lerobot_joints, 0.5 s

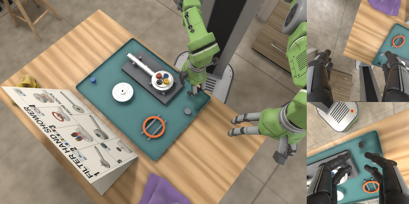R joints -24 -8 44 77 117 150 93, 447 -39 91, -1 -1 -100, 66 75 -1, 32, tips 18 -24 147, 18 24 147, -18 24 147, -18 -24 146. L joints -1 34 57 27 107 162 -161, 633 189 294, 0 0 -100, 0 -100 0, 126, tips 18 74 147, 18 -74 147, -18 -74 147, -18 74 147. Torso joints 811. Base. Camera 869 -19 887, -35 -15 -92, -37 93 -1
{"right_j1.pos": -23.8, "right_j2.pos": -8.2, "right_j3.pos": 44.5, "right_j4.pos": 77.0, "right_j5.pos": 117.4, "right_j6.pos": 150.3, "right_j7.pos": 92.6, "right_grip.pos": 25, "right_thumb_x.pos": 18.1, "right_thumb_y.pos": -24.1, "right_thumb_z.pos": 146.9, "right_index_x.pos": 18.4, "right_index_y.pos": 24.0, "right_index_z.pos": 146.7, "right_middle_x.pos": -18.4, "right_middle_y.pos": 23.6, "right_middle_z.pos": 146.6, "right_ring_x.pos": -18.4, "right_ring_y.pos": -23.8, "right_ring_z.pos": 146.2, "left_j1.pos": -1.0, "left_j2.pos": 34.3, "left_j3.pos": 56.7, "left_j4.pos": 26.7, "left_j5.pos": 107.5, "left_j6.pos": 162.0, "left_j7.pos": -161.5, "left_grip.pos": 100, "left_thumb_x.pos": 18.4, "left_thumb_y.pos": 74.0, "left_thumb_z.pos": 146.6, "left_index_x.pos": 18.4, "left_index_y.pos": -74.1, "left_index_z.pos": 146.5, "left_middle_x.pos": -18.4, "left_middle_y.pos": -74.1, "left_middle_z.pos": 146.5, "left_ring_x.pos": -18.4, "left_ring_y.pos": 74.1, "left_ring_z.pos": 146.5, "t1.pos": 811.5, "forward.pos": 0.0, "left.pos": 0.0, "turn_left.pos": 0.0}

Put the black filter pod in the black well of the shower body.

{"right_j1.pos": -25.8, "right_j2.pos": -4.1, "right_j3.pos": 34.3, "right_j4.pos": 78.2, "right_j5.pos": 127.3, "right_j6.pos": 138.3, "right_j7.pos": 95.6, "right_grip.pos": 26, "right_thumb_x.pos": 18.1, "right_thumb_y.pos": -24.1, "right_thumb_z.pos": 146.9, "right_index_x.pos": 18.4, "right_index_y.pos": 24.4, "right_index_z.pos": 146.8, "right_middle_x.pos": -18.4, "right_middle_y.pos": 23.9, "right_middle_z.pos": 146.7, "right_ring_x.pos": -18.4, "right_ring_y.pos": -23.3, "right_ring_z.pos": 146.3, "left_j1.pos": -1.0, "left_j2.pos": 34.3, "left_j3.pos": 56.7, "left_j4.pos": 26.7, "left_j5.pos": 107.5, "left_j6.pos": 162.0, "left_j7.pos": -161.5, "left_grip.pos": 100, "left_thumb_x.pos": 18.4, "left_thumb_y.pos": 74.0, "left_thumb_z.pos": 146.6, "left_index_x.pos": 18.4, "left_index_y.pos": -74.1, "left_index_z.pos": 146.5, "left_middle_x.pos": -18.4, "left_middle_y.pos": -74.1, "left_middle_z.pos": 146.5, "left_ring_x.pos": -18.4, "left_ring_y.pos": 74.1, "left_ring_z.pos": 146.5, "t1.pos": 811.5, "forward.pos": 0.0, "left.pos": 0.1, "turn_left.pos": 0.0}
